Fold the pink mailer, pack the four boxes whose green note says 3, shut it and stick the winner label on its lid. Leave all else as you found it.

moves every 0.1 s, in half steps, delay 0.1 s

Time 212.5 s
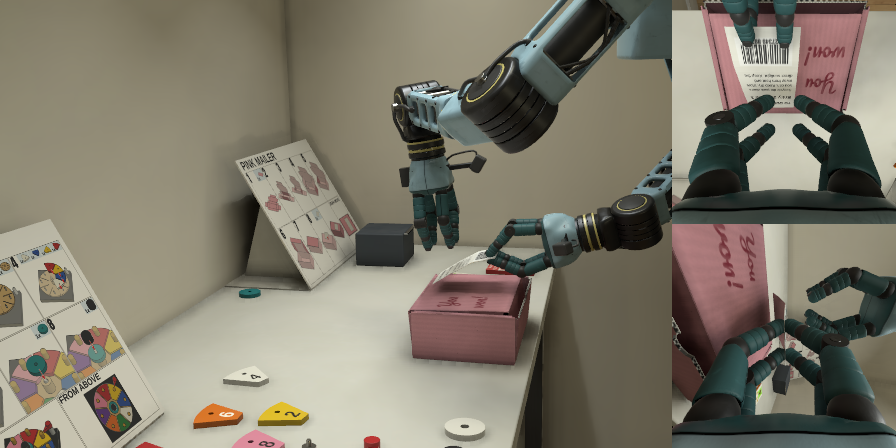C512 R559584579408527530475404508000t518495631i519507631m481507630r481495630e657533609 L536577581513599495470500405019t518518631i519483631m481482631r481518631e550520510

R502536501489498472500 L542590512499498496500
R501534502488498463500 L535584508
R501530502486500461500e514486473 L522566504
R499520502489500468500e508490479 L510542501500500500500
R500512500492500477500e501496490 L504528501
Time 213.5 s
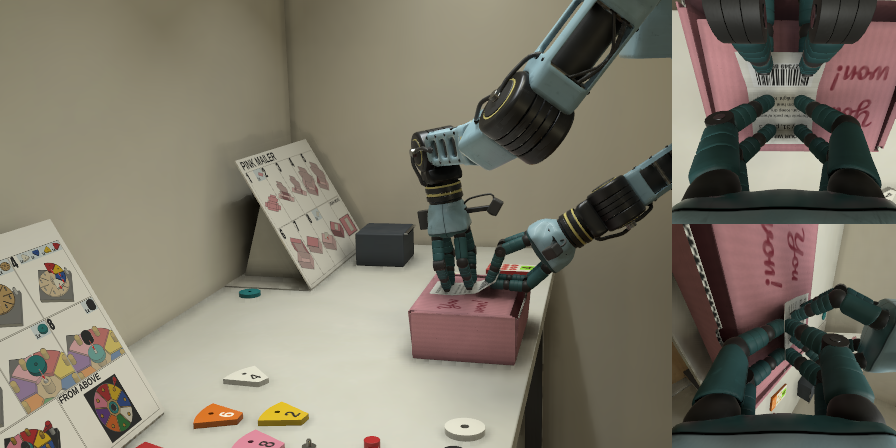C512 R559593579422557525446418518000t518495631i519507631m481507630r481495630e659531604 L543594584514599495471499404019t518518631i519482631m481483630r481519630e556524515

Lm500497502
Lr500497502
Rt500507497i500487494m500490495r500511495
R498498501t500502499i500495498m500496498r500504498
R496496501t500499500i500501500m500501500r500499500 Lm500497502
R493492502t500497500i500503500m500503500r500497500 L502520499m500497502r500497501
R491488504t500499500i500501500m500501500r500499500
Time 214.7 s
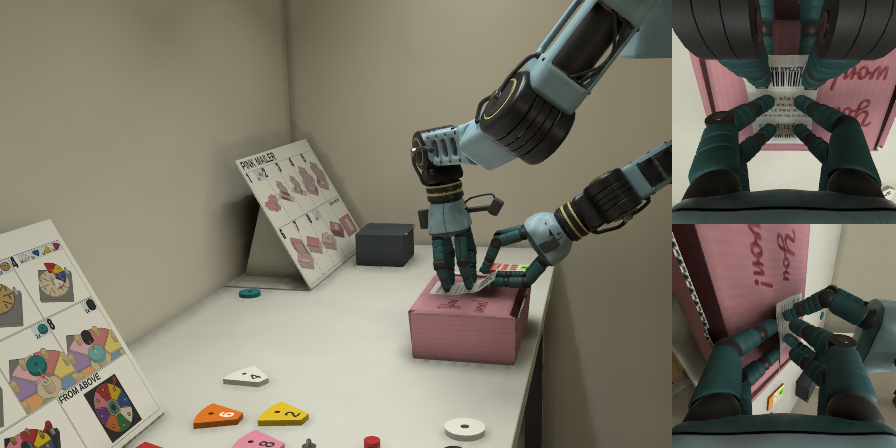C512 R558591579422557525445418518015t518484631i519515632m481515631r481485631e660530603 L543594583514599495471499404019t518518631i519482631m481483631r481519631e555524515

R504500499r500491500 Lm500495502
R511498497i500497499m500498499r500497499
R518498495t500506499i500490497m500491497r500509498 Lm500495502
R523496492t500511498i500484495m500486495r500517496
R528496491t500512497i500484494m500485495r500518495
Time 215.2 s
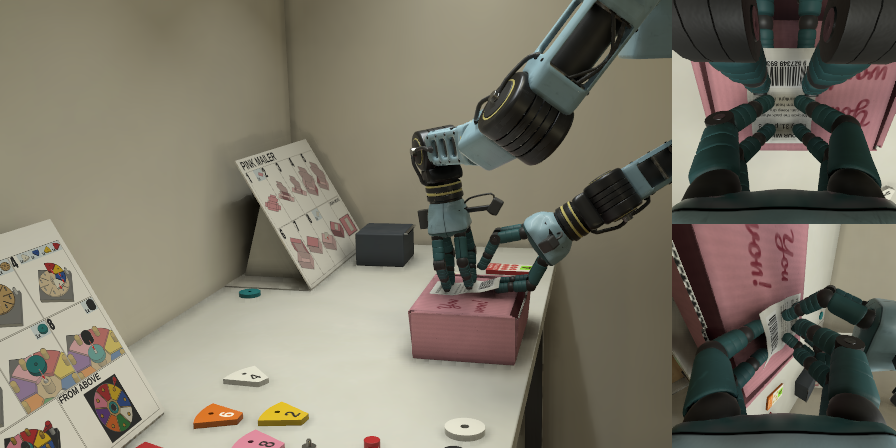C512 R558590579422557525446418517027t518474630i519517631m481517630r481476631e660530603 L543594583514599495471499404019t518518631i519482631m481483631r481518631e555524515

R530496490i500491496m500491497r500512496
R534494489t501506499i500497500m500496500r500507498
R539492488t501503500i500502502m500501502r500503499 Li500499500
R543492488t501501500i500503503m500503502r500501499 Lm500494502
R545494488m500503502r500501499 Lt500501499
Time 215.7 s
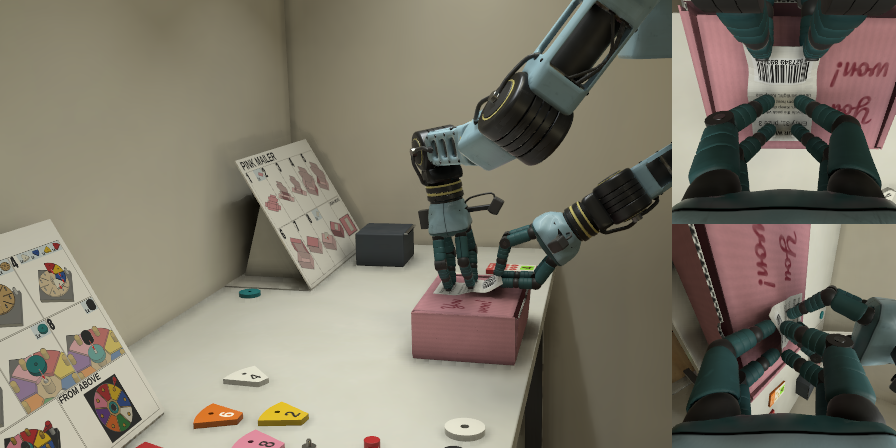C512 R561590578422557525446418517004t518484630i519504627m481505627r481487630e662530604 L544594583515599494471499404019t518518631i519483631m481483631r481516631e555524515

R548494491t500501500r500501500 Lr500502501
R549490510i500499499m500499500r500501499 Lm500493503r500505502
R538488540499502498500t500493501i500511501m500510501r500492501 Lt500500501m500493503r500507502
R530486575499502496500t500488501i500519502m500518502r500486501 Lm500492503r500508502
R528488604498500493500t500496500i500512502m500512502r500493501 Lr500509503
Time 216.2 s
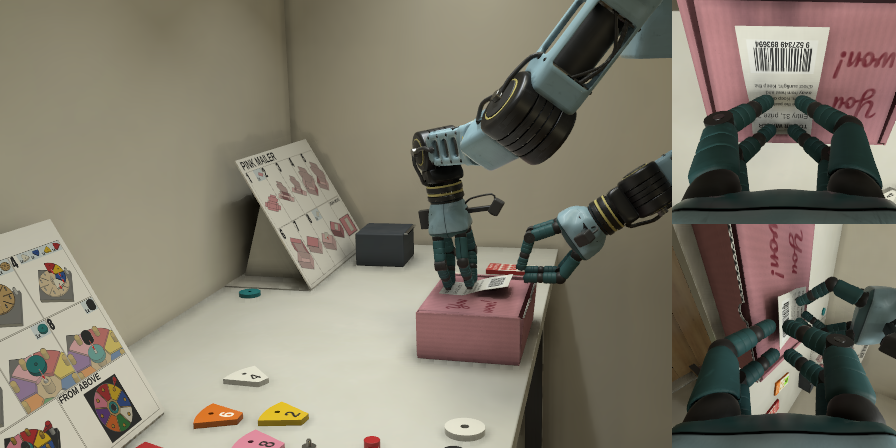C512 R571588579422558525445418518009t518483631i519508628m481508629r481486630e670527607 L544594584514599496471500404021t518519631i519482631m481483630r481512630e556524515

R527488620498500491500t500491500i500516501m500516501r500488500e552480571 Lm500491504r500510503
R526490624498500491500t500496500i500508501m500508501r500494500 Lr500511503
R524492617t500492500i500511501m500511500r500491500 Lr500512503
R519494606500502494500t500495500m500507500r500494500 Lm500489505r500512504
R513498577i500505500 Lr500513504
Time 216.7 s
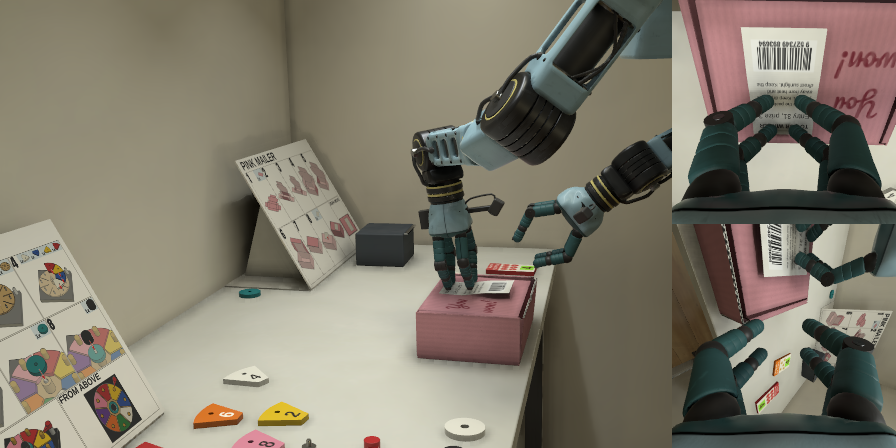C512 R578586603426563523440422519041t518471631i519528631m481528631r481471631e681522622 L544594584514599496470500404021t518518632i519482631m481485630r481514629e556524515

R505500547 Lm500487505r500513504
R500500523501500498500 Lr500514504
Lm500486505r500515505
Lm500485505
Lm500484505r500516505
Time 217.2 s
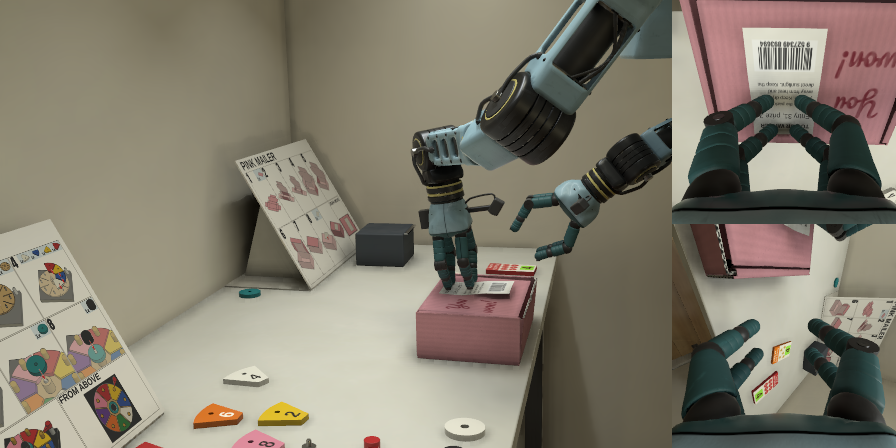C512 R580585614427564523439423520049t518467631i519533631m481533631r481467631e684519630 L544594584514599496470501404020t518518632i519482631m481485630r481514630e556524515

Lr500517504
Lm500483504r500518504
Lr500519504
R494502500 Lm500482504r500520504
R490504499 Lr500521504
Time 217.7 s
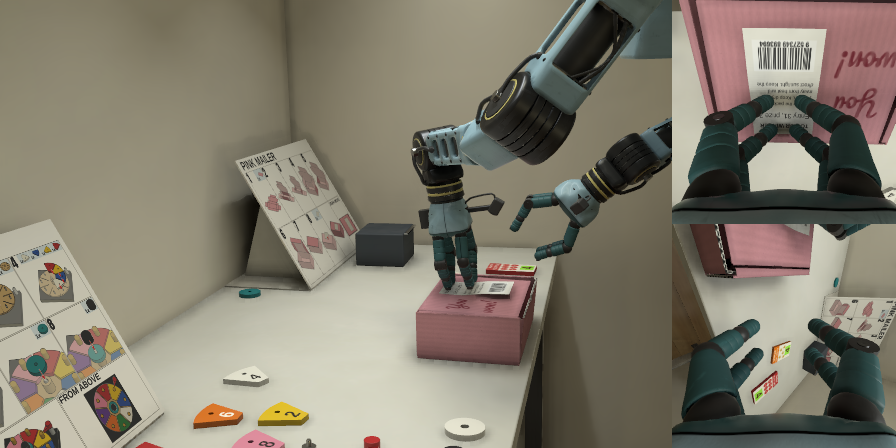C512 R580585614427564523439423520049t518467631i519533631m481533631r481467631e684520629 L544594584514599496470500404020t518518632i519482631m481485631r481514630e555524515

Lm500481504r500521504
Lr500521504
Lm500480504r500522504
hold
Lm500479504r500522504
L500522494r500522504
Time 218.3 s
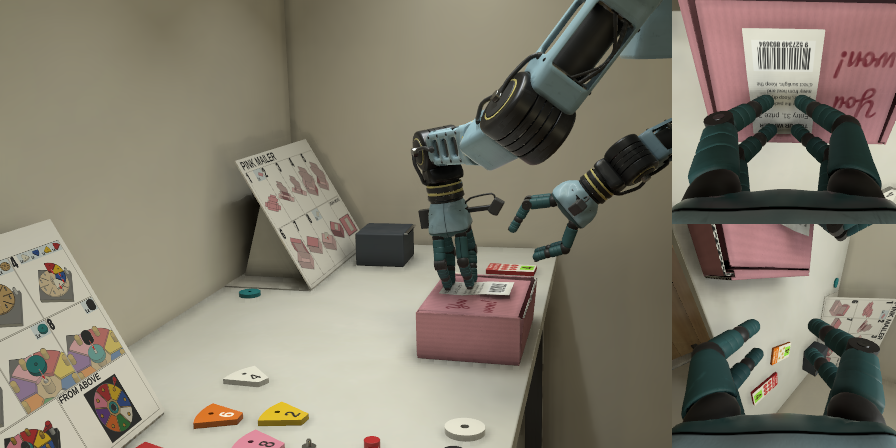C512 R579585614427564523439423520049t518467631i519533631m481533631r481467631e683520629 L544594584514599496470500404020t518518632i519482631m481484631r481516630e555524515

L500514494m500479504r500523504
L502504494m500478504
L513496491499500502500
L526490489502502509500
L545492482505502518500m500492501r500507501
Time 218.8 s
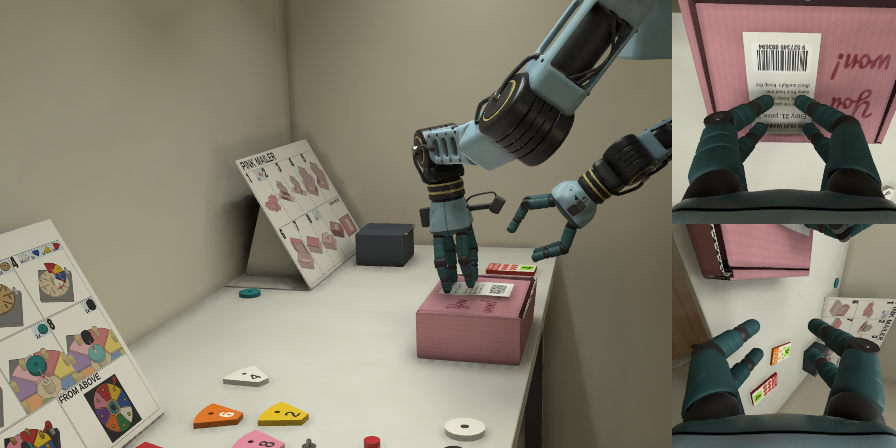C512 R579586614427564523439423520049t518467631i519533631m481533631r481467631e683520629 L545593583513599495470499404020t518518632i519482631m481469634r481534634e556525514

L558496481507502525500m500503499r500488498
L555508483508502523500m500514497r500482497
L543518488507500519500m500516497r500483497
L525524493m500513498
L511526497
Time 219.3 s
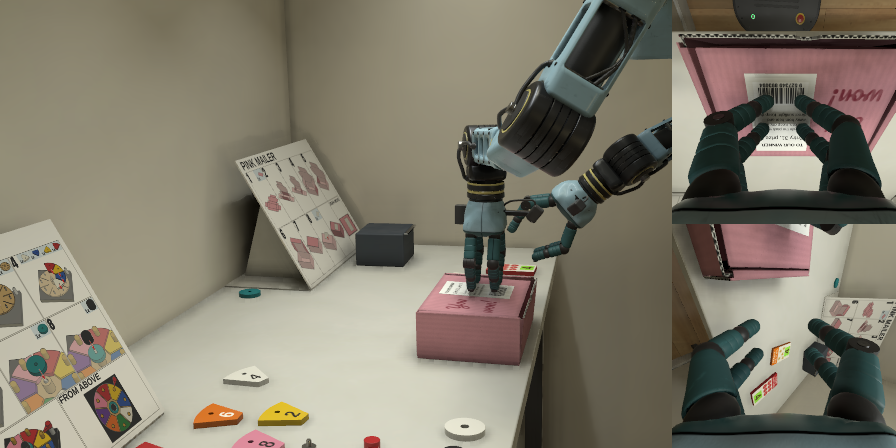C512 R579585614427564523439423520049t518467631i519533631m481533631r481467631e683520629 L554594580497600500470499405020t518518632i519482631m481477632r481521632e560527505

hold
L501514498m500503499
L497502497
L492490498m500504499r500498499
L482486503500500500500t500499500
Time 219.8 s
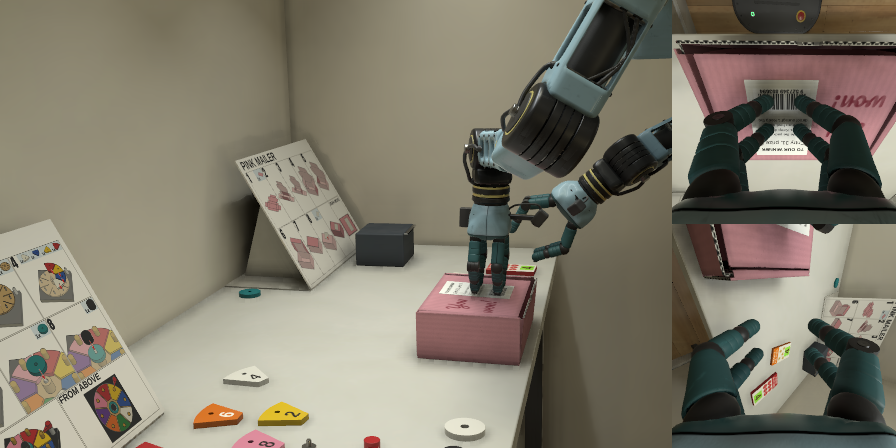C512 R579586614427564523439423520049t518467631i519533631m481533631r481467631e683520629 L555595580496600500470499405020t518518631i519482631m481481631r481519631e561527505

L475488507m500501500r500499500
L477504508m500499500
L486518504t500501500
L495522503t500501500r500501500
L500516500
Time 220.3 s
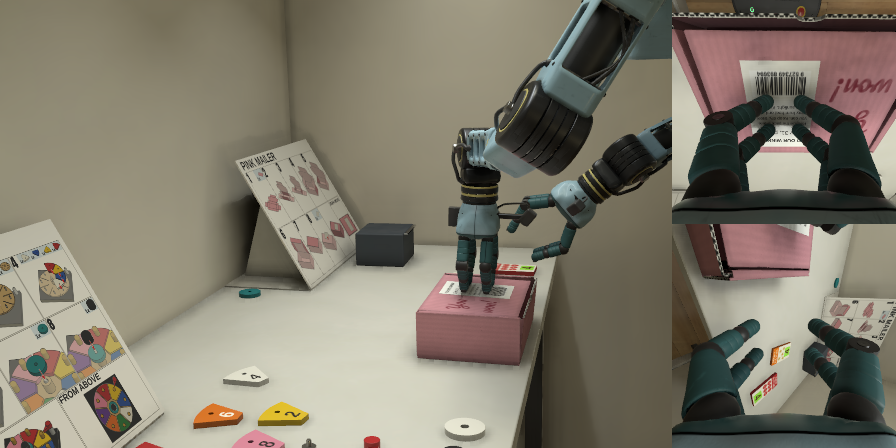C512 R579586614427564523439423520049t518467631i519533631m481533631r481467631e683520629 L551595581496600500470499405020t518518631i519482631m481482631r481518631e559527506

L500508500
L498498499
L489488503m500499501
L475480507
L463482512
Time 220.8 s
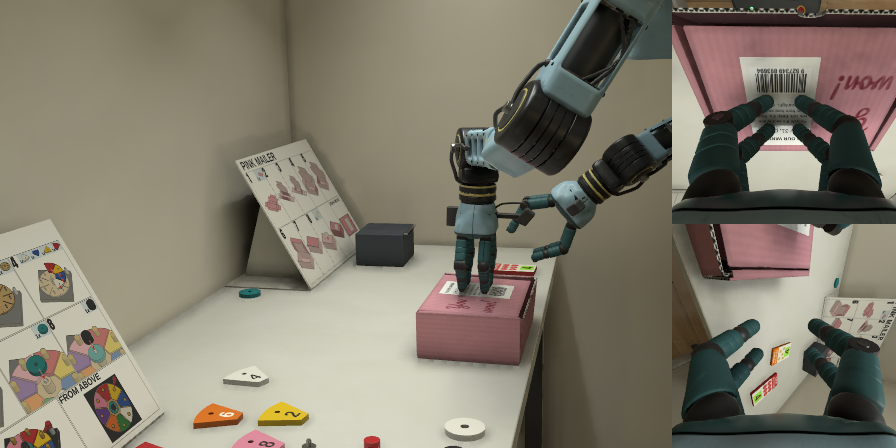C512 R579586614427564523439423520049t518467631i519533631m481533631r481467631e683520629 L549594582496600500470499405021t518519631i519482631m481482631r481518631e559527507

L458494515
L468510511
L481520507
L493522502
L500518500
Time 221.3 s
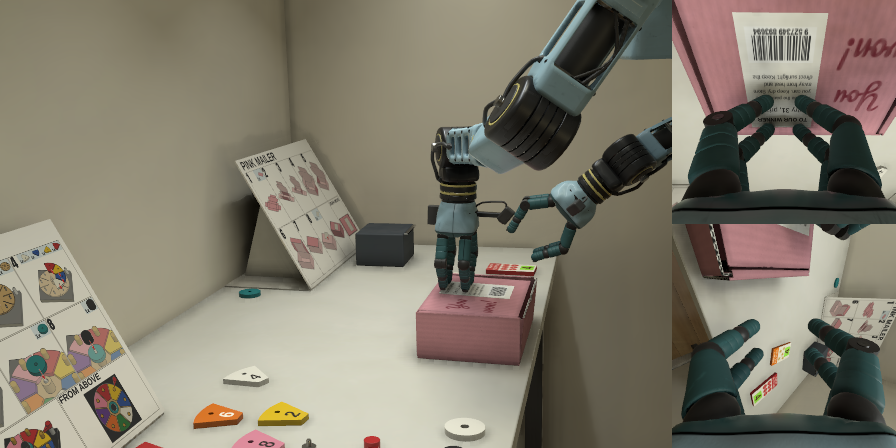C512 R579586614427564523439423520049t518467631i519533631m481533631r481467631e683520629 L542595584496600500470499405021t518519631i519482631m481482631r481518631e557525510

L501516496t500499500
hold
hold
L499492496
L500468492t500506500i500493500m500492500r500507500
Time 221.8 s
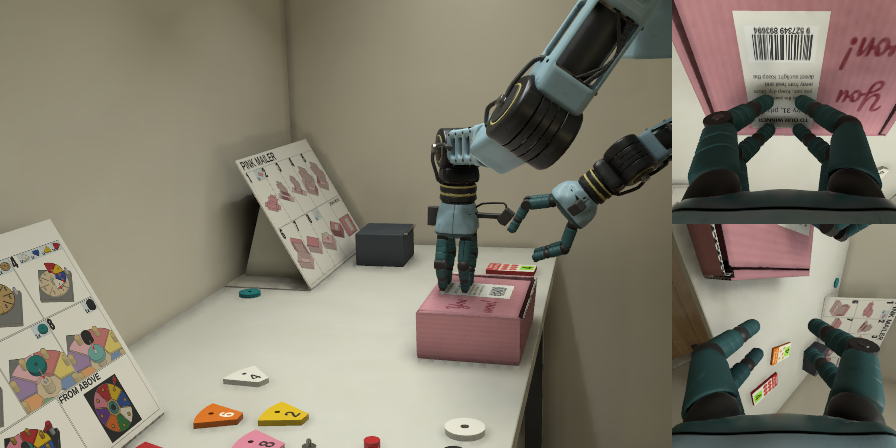C512 R579586614427564523439423520049t518467631i519533631m481533631r481467631e683520629 L542595584496600501469500405021t518519631i519481631m481482631r481518631e557525510

L498434477t500508500i500492500m500491500r500508500
L500410456t500505500i500495500m500495500r500505500
L502414421t500510500i500490500m500490500r500511500
L502430394t500506500i500494500m500495500r500506500
L502446380t500512500i500488500m500488500r500512500
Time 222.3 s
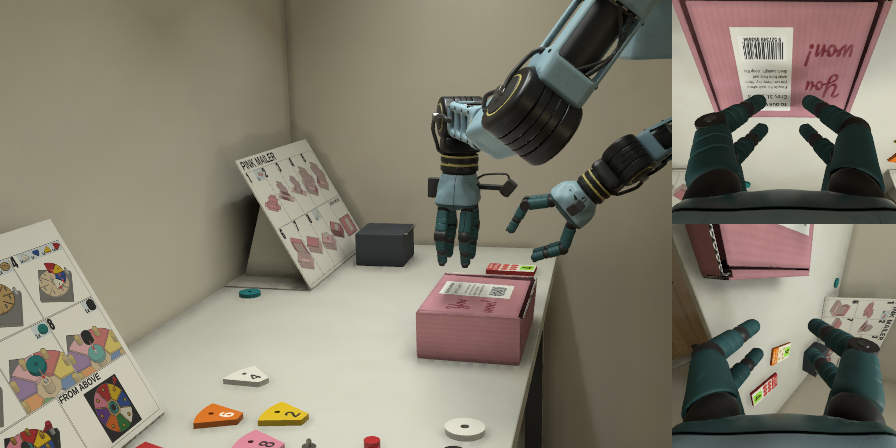C512 R579586614427564523439423520049t518467631i519533631m481533631r481467631e683520629 L542581575496600501470500405041t518529631i519472631m481472631r481528631e555522501

L500456385t500508500
L501470413
L502482444
L502492473m500499500
hold
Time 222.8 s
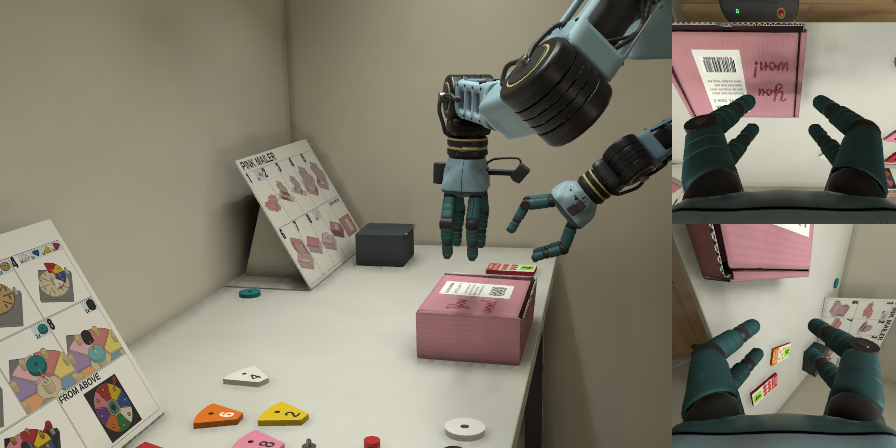C512 R579586614427564523439423519049t518467631i519533631m481533631r481467631e683520629 L542573556496600501470500405059t518538631i519462631m481462631r481538631e556514481

hold
hold
hold
hold
hold
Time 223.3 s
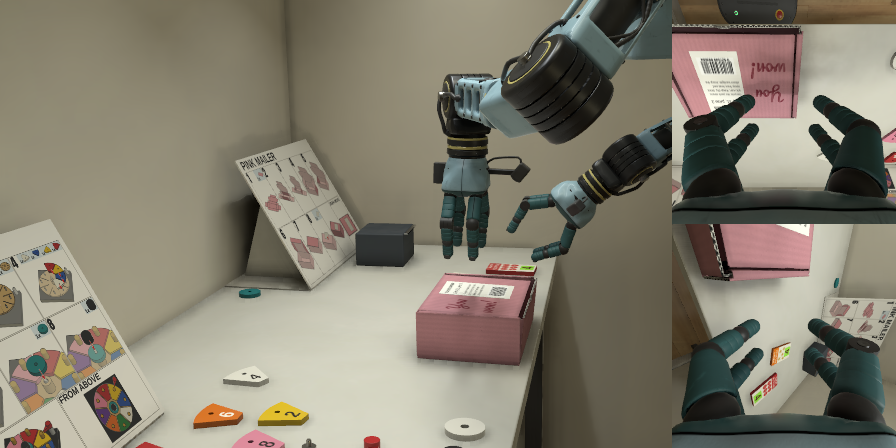C512 R579586614427564523439423520049t518467631i519533631m481533631r481467631e683520629 L542573555496600501470499405060t518538631i519462631m481462631r481538631e556514480

hold
hold
hold
hold
hold
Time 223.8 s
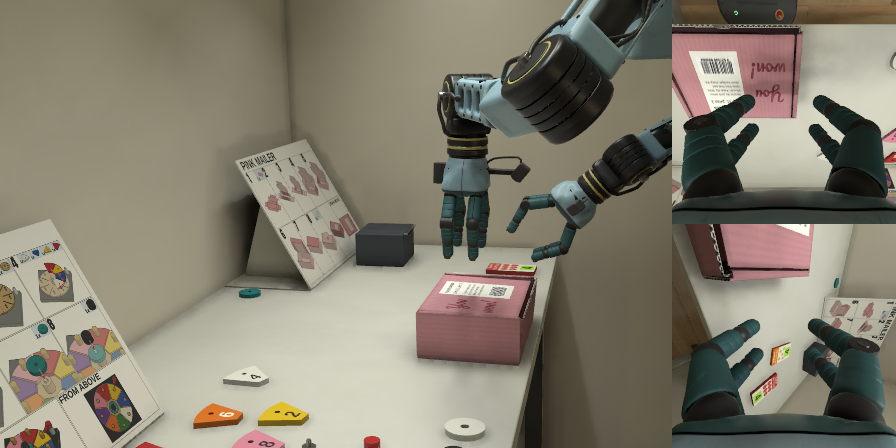C512 R579586614427564523439423520049t518467631i519533631m481533631r481467631e683520629 L542573555496600501470499405060t518538631i519462631m481462631r481538631e556514480

done
